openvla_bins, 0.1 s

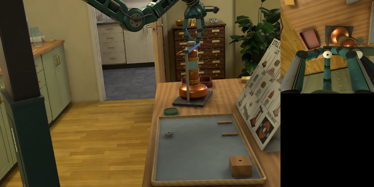R 250 -247 1441, 9 95 31, -79 25 -56, 24, tips 0 -20 152, 18 11 153, -17 10 153. Base. Camera 484, -9 -95 -30

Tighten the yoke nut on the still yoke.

128 128 128 128 128 128 60 128 126 128 130 129 128 127 129 128 128 128 128
